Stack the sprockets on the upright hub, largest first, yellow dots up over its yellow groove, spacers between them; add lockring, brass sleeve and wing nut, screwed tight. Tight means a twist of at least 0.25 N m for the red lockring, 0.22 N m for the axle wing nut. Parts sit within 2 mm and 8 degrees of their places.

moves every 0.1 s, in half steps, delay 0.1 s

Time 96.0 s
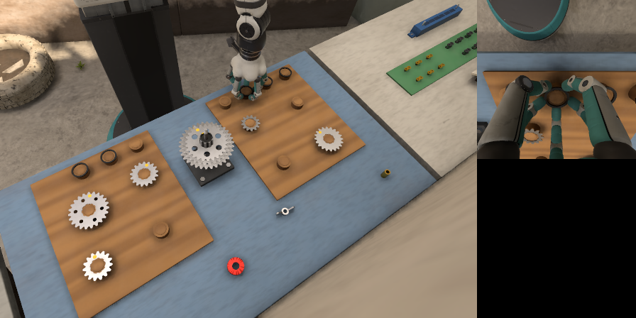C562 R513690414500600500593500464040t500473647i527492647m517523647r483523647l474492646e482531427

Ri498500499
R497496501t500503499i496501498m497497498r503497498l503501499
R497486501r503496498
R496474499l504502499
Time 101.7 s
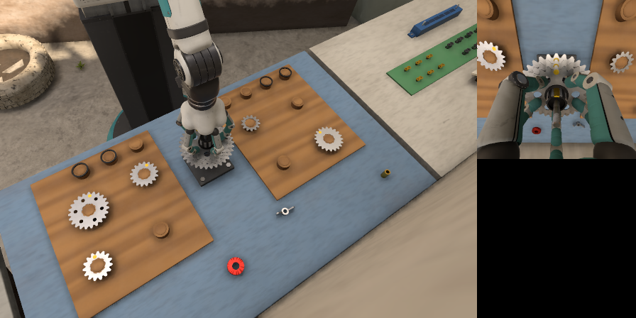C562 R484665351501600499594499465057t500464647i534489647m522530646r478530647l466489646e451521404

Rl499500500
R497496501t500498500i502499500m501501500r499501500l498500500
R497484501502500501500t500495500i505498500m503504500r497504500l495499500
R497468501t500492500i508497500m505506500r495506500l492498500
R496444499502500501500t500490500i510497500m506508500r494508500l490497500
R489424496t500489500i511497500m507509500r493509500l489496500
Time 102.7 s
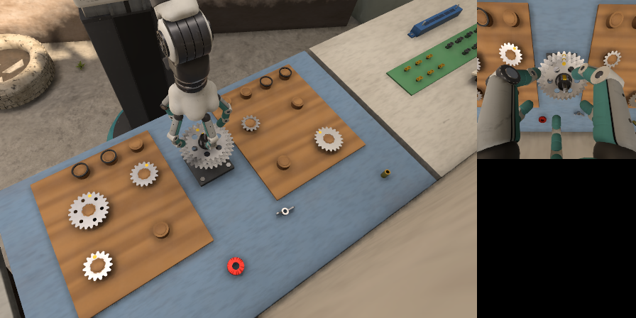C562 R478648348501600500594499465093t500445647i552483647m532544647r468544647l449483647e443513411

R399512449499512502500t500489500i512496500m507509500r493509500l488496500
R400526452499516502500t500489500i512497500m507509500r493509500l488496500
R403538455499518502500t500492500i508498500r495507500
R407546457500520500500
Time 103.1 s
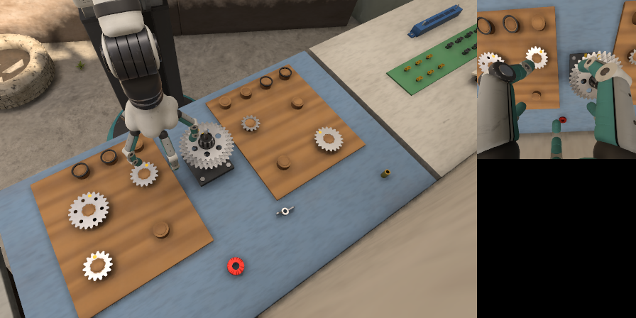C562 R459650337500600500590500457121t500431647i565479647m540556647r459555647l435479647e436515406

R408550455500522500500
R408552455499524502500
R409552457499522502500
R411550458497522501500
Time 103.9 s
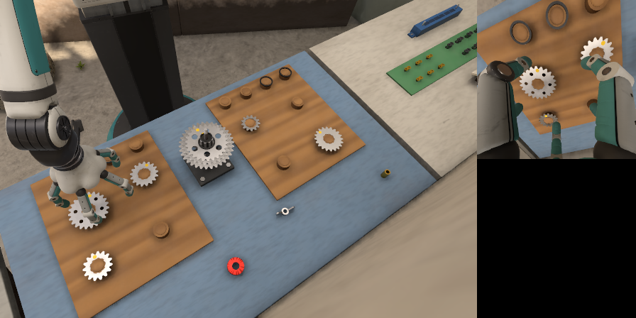C562 R420672318501600500573500432130t500427647i569478647m543559647r457559647l430477647e419533385

R460546482
R481532493
R494514498
hold
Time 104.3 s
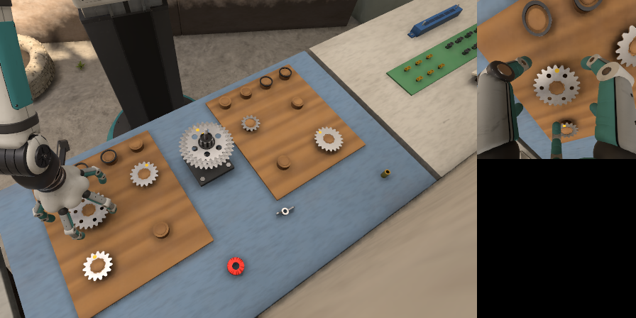C562 R411682313500600501571500429130t500427647i569478647m543559647r457559647l430477647e414542379

hold
R501498503
hold
hold
hold
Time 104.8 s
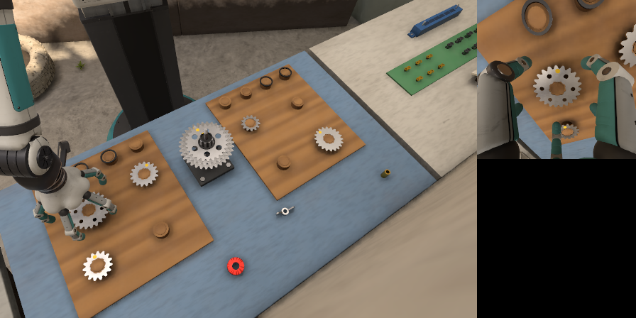C562 R411683313500600500571500429130t500427647i569478647m543559647r457559647l430477647e414543379

hold
R502518501500502500500t500503500i499500500m499499500r500499500l501501500
R504534501t500506500i496501500m497496500r502497500l505502500
R504536501t500509500i493502500m495493500r505494500l508503500
R502526501t500510500i490503500m494492500r506492500l510503500
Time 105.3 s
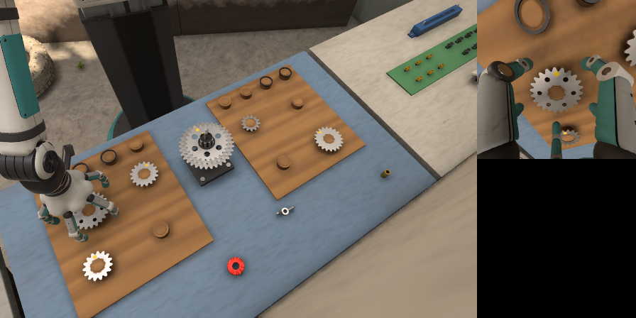C562 R411688313500600500570501429124t500431647i567478647m541557647r458558647l433478647e415545378

R499514502i489503500m493491500r507491500l511503500
Rt500505500i489503500m493491500r506491500l511503500
R499498502498502499500t500504500i496501500m497496500r506492500l505502500
Rt500505500i496502500m497496500r503496500l505502500
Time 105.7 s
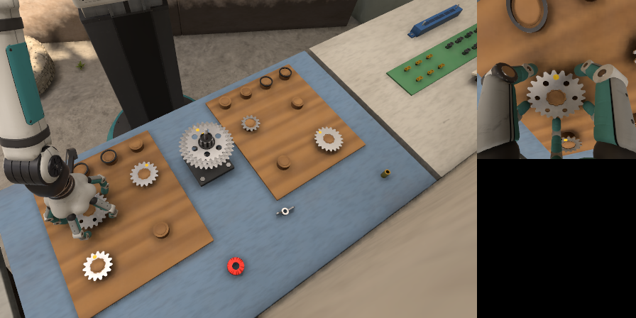C562 R411690313500600500570500429101t500440647i555482647m534546647r465547647l445482647e415548376

Rt500506500i496502500r502497500
Rt500500499i492503499m495494499r504494499l507502499
Ri492502499m495494499r505493499l508502499
Rm496495499
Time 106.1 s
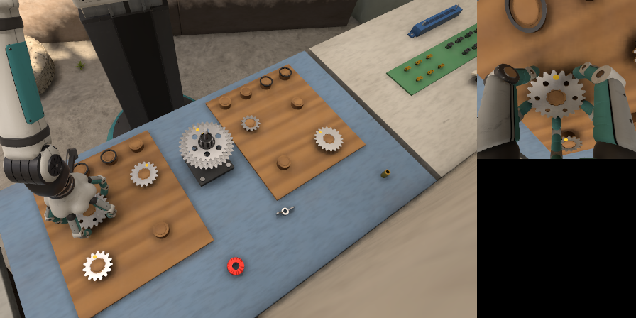C562 R411690313500600500570500428094t500443647i552483647m531543646r468544647l448483646e415548376

Rt500501500i494502500m498497500r503496500l506503500
hold
Rt500503500i493503499m497495499r504495499l507503499
Rt500504500i502499500m502503500r498503500l497499500
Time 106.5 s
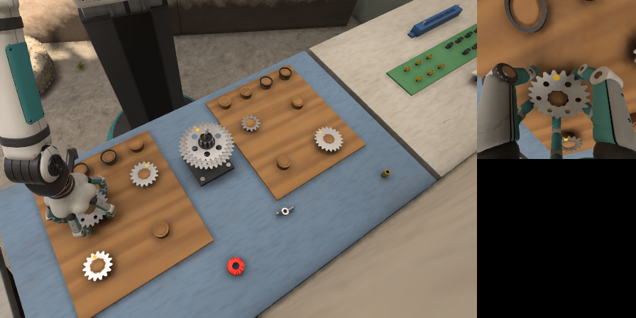C562 R411691313500600500570500428088t500443646i548484647m529540646r471540647l452485647e415548376

Ri504499500r497504500
Ri505498500l495498500
Ri502499500l498499500
hold
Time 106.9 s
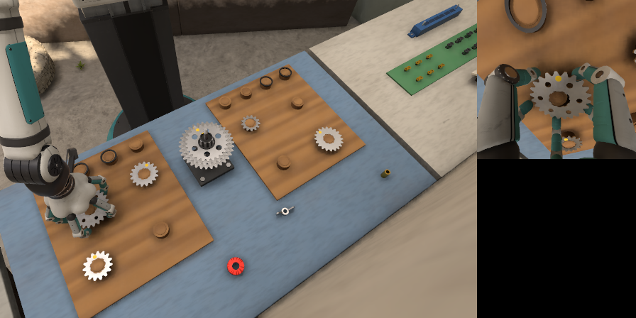C562 R411690313500600500570500428091t500446646i551484647m531543646r469543646l449483646e415548376

Rt500499500i501500500
R499498502500498500500t500496500i504499500m503504500r498503500l496499500
Rt500493500i507498500m505506500r496506500l493498500
R499498502500498500500t500490500i510497500m506509500r494508500l490497500
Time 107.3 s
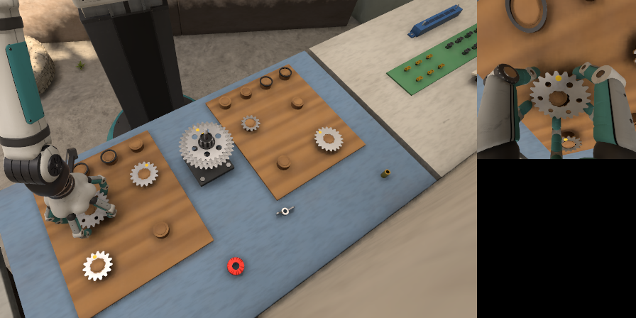C562 R411690313500600500570500429095t500444646i553483647m533545646r467545647l447483646e415548376

R499498502500496500500t500489500i511496500m507509500r493509500l489496500
Rt500489500i511496500m507509500r493510500l489496500
R500498500500498500500t500491500i509497500m506508500r494508500l491497500
R500494500l494498500
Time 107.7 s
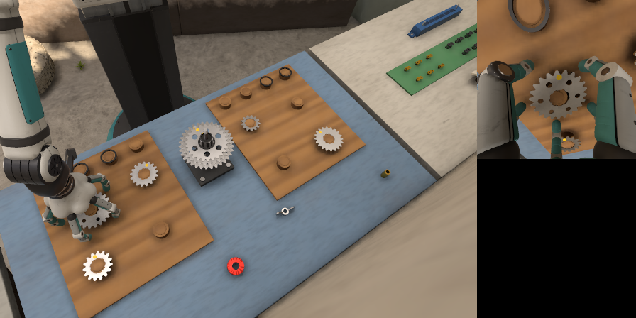C562 R411690313500600500572500430122t500431646i566479647m541556646r460556647l435479647e415548376

R501486503500504500500
R501486503500506500500
hold
R499498502
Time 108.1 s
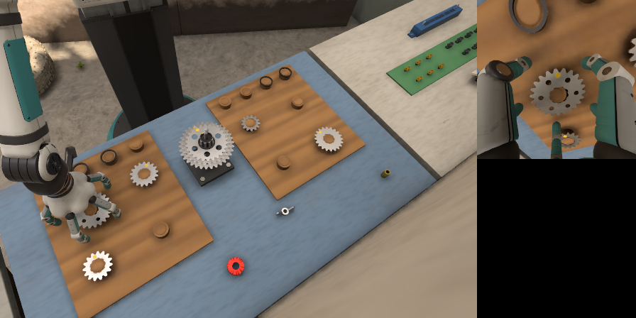C562 R411689313500600500570500428130t500427646i569477647m543559646r457559647l431477647e415547377

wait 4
R499490502
R499482502
R499478502
R499480502
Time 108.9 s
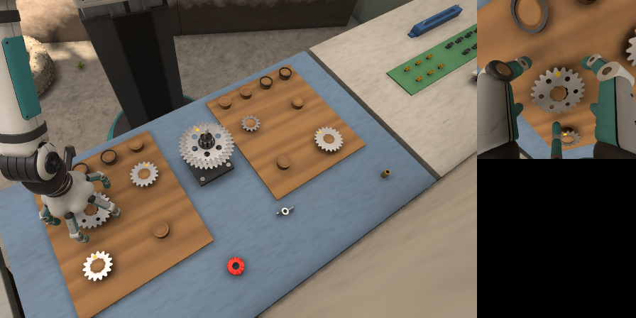C562 R411687313500600500570500428130t500427646i569477647m543559646r457559647l430477647e415546378

R503486503500494500500
R506494506500488500500
hold
R501498503
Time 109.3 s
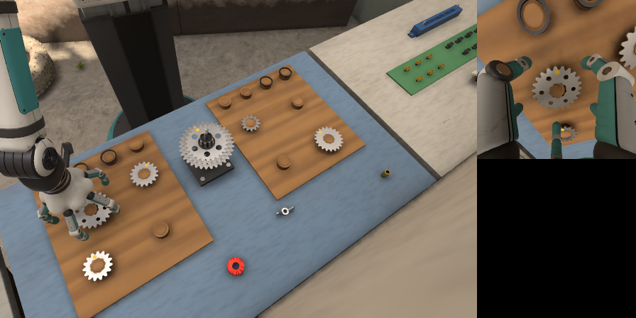C562 R412684313500600500573500432130t500427646i569477647m543559646r457559647l430477647e415544379

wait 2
Rt500506500i497501500m498497500r502497500l503501500
R499498502500498500500t500509500i494502500m495494500r504495500l506502500
Rt500512500i491503500m494492500r506492500l509503500
Ri490503500m493491500r506491500l511504500
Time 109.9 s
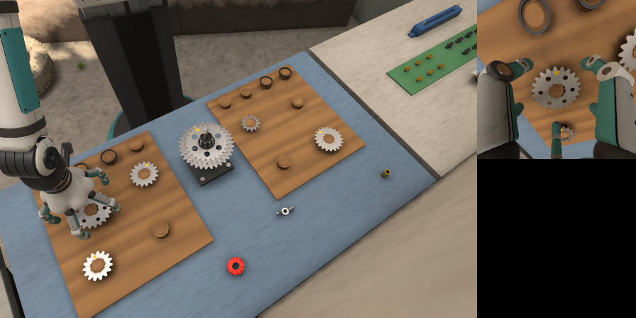C562 R412684313500600500574500433123t500432646i567478647m541557646r459557647l433478647e415543379

Rt500505500i489504500m493491500r507491500l511504500
Rt500503500i489504500m493491500r507491500l511504500
Rt500504500i489504500m493490500r507491500l511504500
R499498502498498499500t500506500i489504500m493490500r507490500l511504500
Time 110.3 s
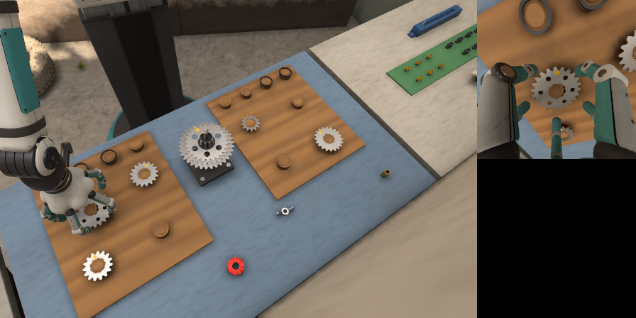C562 R412684313500600500574500433100t500440646i554482647m533546646r467546647l446482647e415544379

Rt500508500i489503500m493490500r507490500l511503500
Rt500509500i490503500m496495500r506491500l510503500
Rt500510500i495501500m497496500r503496500l505501500
Rt500511500i496501500m498497500r502497500l504501500
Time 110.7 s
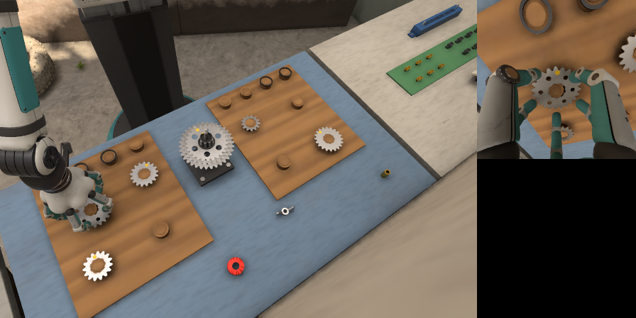C562 R412684313500600500575500434076t500449647i542486647m526535646r475535647l458487647e415543379

Rt500503500i494502499m496495499r504495499l506502499
R499500502500502500500t500512496i479507493m487482493r513483493l521507493
R499502502t500502500i500501500m500499500r500501500l500501500
R499506502500502500500t500507499i495502499m497495499r503496499l505502499
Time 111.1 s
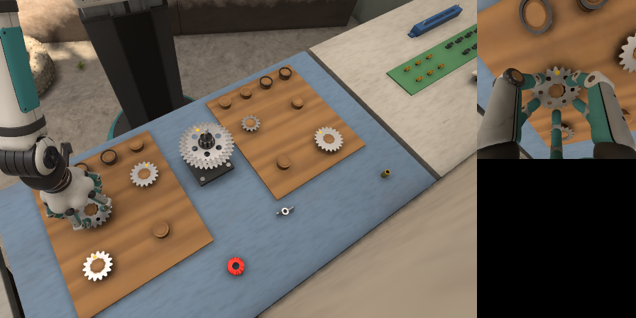C562 R412684313500600500574500433057t500459646i533489645m520528645r480528645l468489645e415543379

R499508502t500497502i510497503m506509503r493509503l490496503
R499508502m504506502l493497502
R500506500
R500506500
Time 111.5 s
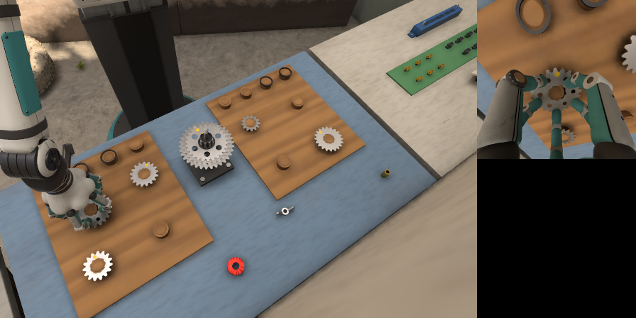C562 R412686313500600500574500432059t500461646i535489646m522530646r478530646l466489646e415545378

R501504503
Ri501499500l498500500
hold
R499502502
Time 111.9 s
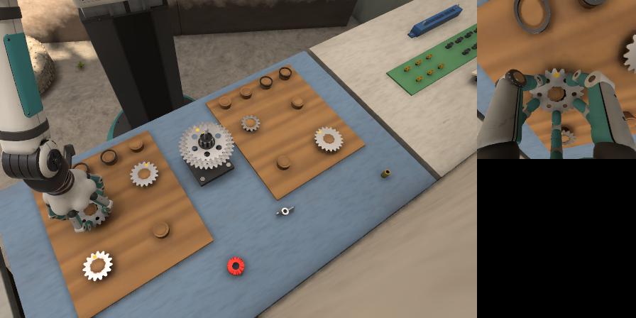C562 R412687313500600500574500432063t500460647i537488646m523532647r477532646l463488646e415545378

hold
Rl498500501
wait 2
R499502502501516498500
R497502501501530498500
R497502503500538500500l498500501
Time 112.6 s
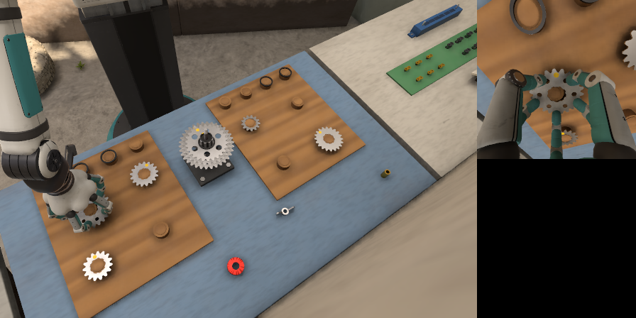C562 R412687313500600500569500427063t500460647i538487646m523532647r477532646l462488646e415545378

R497502503500538500500m501501500
R497502503500538500500l498498501
R495502502501534498500
R495502502501508498500
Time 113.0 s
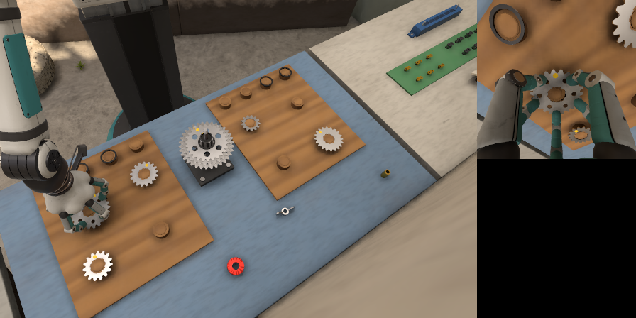C562 R412687313500600500547500411064t500460647i538487646m524533647r477532646l461488647e415545378

R497498501500480500500l501500500
R497498503500466500500m499500500
R497498501500462500500
R497498501500462500500
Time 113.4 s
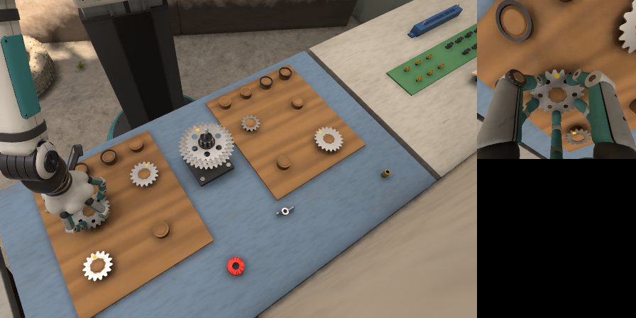C562 R411687313500600500558500419064t500460647i538487646m524533647r477532646l462487647e414546378

R497498501500464500500
R497498501500478500500
hold
hold
